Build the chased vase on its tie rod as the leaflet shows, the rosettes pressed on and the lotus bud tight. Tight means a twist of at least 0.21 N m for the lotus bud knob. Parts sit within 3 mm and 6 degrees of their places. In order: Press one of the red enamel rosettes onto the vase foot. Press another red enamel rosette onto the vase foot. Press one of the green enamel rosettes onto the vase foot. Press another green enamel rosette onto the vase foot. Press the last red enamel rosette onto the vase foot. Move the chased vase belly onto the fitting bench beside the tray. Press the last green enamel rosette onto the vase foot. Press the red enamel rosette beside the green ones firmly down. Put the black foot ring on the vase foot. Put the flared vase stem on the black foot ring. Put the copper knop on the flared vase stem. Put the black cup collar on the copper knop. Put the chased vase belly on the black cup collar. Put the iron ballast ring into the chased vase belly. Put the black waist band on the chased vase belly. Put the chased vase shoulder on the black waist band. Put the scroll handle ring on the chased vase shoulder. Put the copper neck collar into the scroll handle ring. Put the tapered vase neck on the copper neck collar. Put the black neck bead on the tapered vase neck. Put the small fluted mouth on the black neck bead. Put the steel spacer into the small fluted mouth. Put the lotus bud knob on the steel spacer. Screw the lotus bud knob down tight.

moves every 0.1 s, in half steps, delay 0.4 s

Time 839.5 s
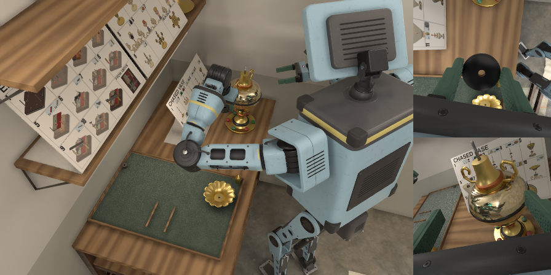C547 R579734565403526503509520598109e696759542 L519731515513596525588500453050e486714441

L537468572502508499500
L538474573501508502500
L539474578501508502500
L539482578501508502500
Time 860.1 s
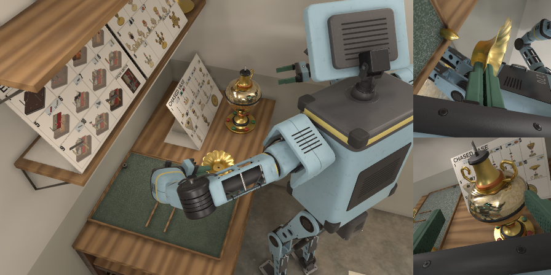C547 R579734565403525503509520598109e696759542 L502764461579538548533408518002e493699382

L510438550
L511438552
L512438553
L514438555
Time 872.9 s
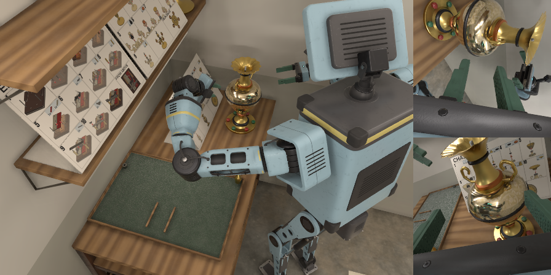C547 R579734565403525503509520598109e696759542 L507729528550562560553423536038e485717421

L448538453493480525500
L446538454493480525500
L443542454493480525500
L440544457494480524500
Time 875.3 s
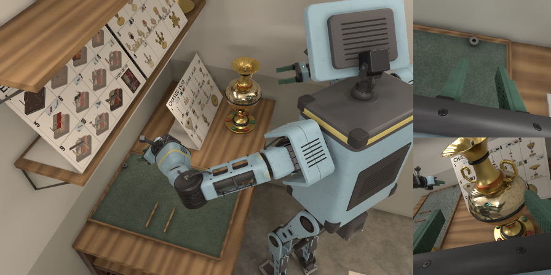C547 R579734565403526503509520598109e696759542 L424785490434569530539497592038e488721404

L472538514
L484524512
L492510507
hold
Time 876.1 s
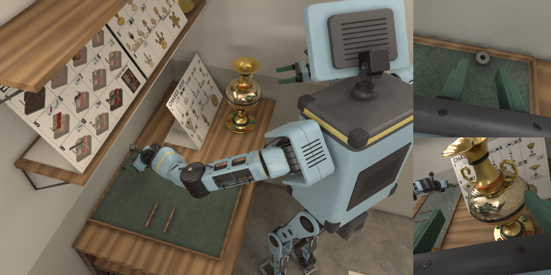C547 R579734565403525503509520598109e696759542 L409803493429565526535500594038e491735423

L496504501
L494506502
L493506504
L491506505
L493506504501500502500
L493506504
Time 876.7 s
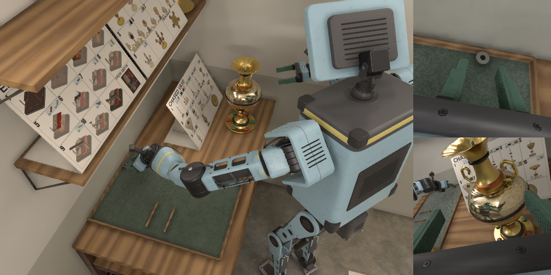C547 R579734565403525503509520598109e696759542 L408803493429565526535500594038e491736424

L493508504
L491508502
L491508502
L493508504
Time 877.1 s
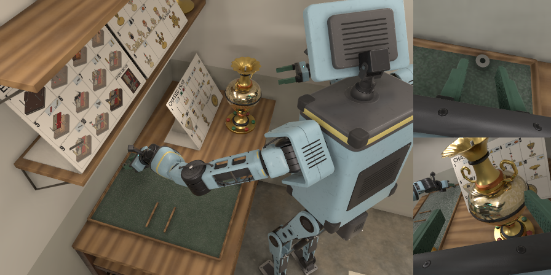C547 R579734565403526503509520598109e696759542 L407805494429565527535499594038e492737427

L493508504
L491508502e499500514
L493508504
L493508504
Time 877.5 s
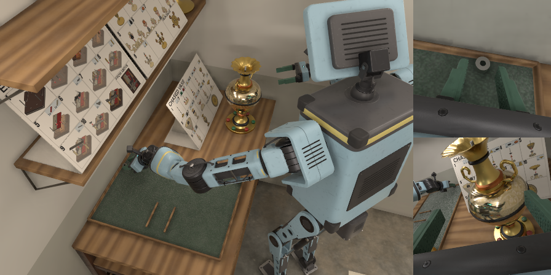C547 R579734565403526503509520598109e696759542 L405806495429565527535499594038e493738429

L491502505
L491506502
L493510504
L493506501
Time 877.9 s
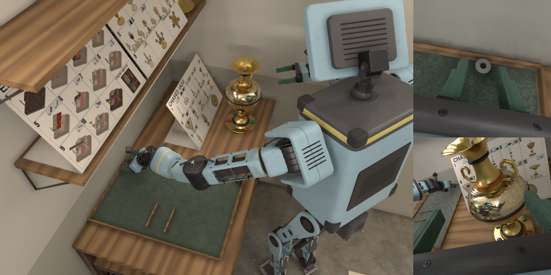C547 R579735565403526503509520598109e696759542 L404809495429565527535500594038e493738433

L496502501
L497500500
hold
hold
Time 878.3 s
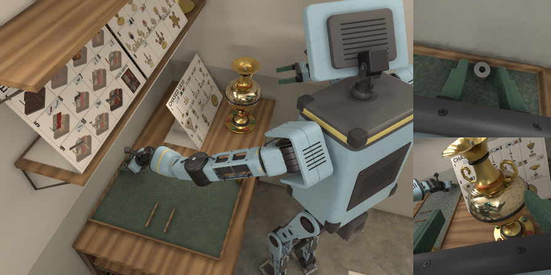C547 R579734565403525503509520598109e696759542 L402810496429565527535500594038e494739438

L500502500500500500462
hold
L500500500
hold
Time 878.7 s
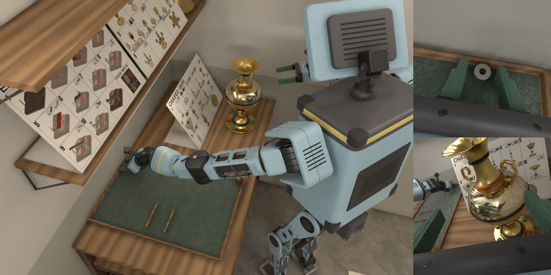C547 R579734565403525503509520598109e696759542 L401810496429565527535499594038e495739439

hold
hold
L500494500
L502488499
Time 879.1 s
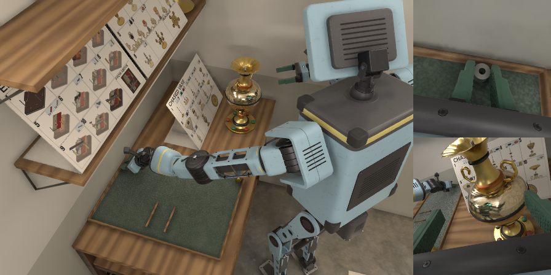C547 R579734565403525503509520598109e696759542 L401810496429565527535499594021e495739439

L504480499
L506476498
L509472498
L514472498
L519472497
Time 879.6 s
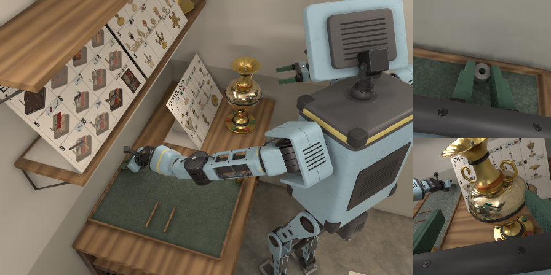C547 R579734565403525503509520598109e696759542 L401808496429565527535500594021e493738436

L522474494
L524474494
L526478493
L526482493
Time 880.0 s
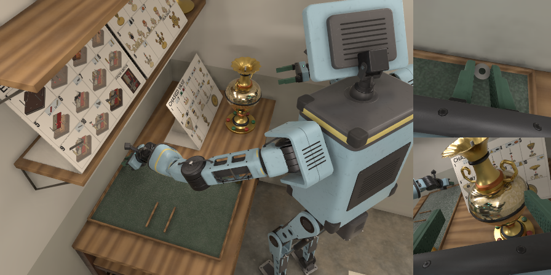C547 R579734565403525503509520598109e696759542 L404802496429565527535500594021e491735428

L526486496
L521490497
L513494497
hold
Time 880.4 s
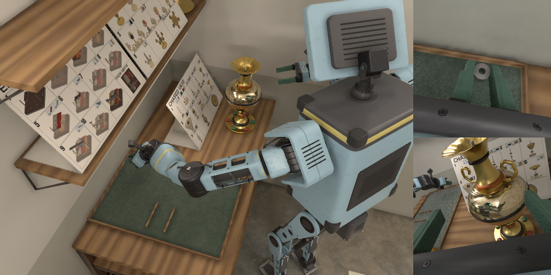C547 R579734565403525503509520598109e696759542 L409797494429565527535500594021e490733422

hold
L501500502
hold
L503498500
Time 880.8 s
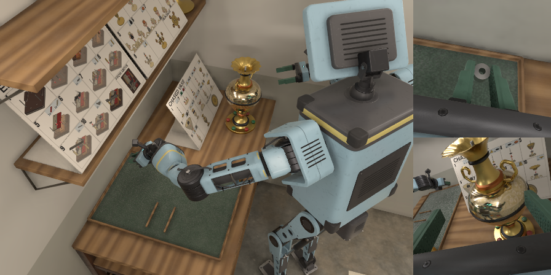C547 R579734565403525503509520598109e696759542 L413795494429565527535500594021e489731417

L511492498500504500500
L524486497500506500500
L541476496500510500500
L558470494500512500500
L570460492500516500500
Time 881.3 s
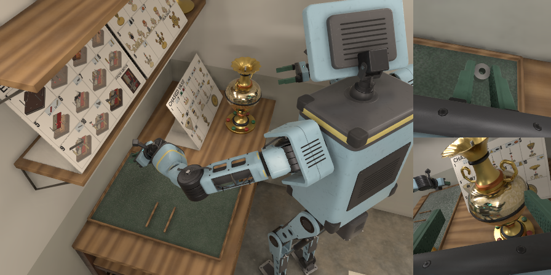C547 R579734565403525503509520598109e696759542 L414795494429565527535499594021e489731416

L574456491500518500500
L576452492500518500500
L577452494499518498500
L573452495499520498500
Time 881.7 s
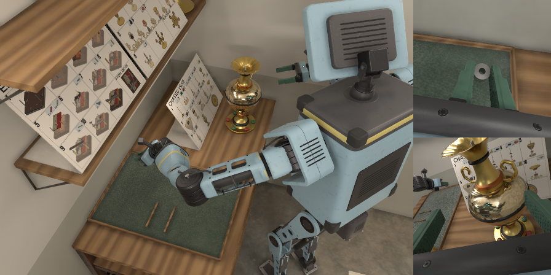C547 R579734565403525503509520598109e696759542 L424789493431565533542499591021e489725406

L570452495500520500500
L570452495500520500500
L568452499500522500500
L568450502500526500500
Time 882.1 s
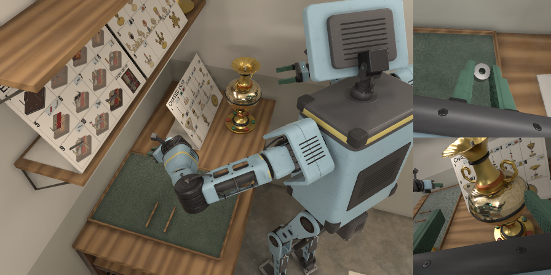C547 R579734565403525503509520598109e696759542 L441778491436565542555500584021e489716395

L566450506500528500500
L567450510500530500500
L566450514499532498500
L564450518499532498500
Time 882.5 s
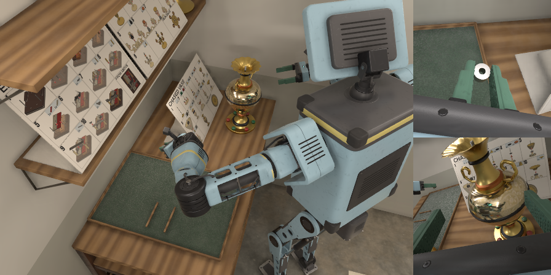C547 R579734565403525503509520598109e696759542 L456768490444565551567500574021e490707388

L564450524500530500500
L565452528502530499500
L565452531502532499500
R500496500500500497500 L563452532500532500500
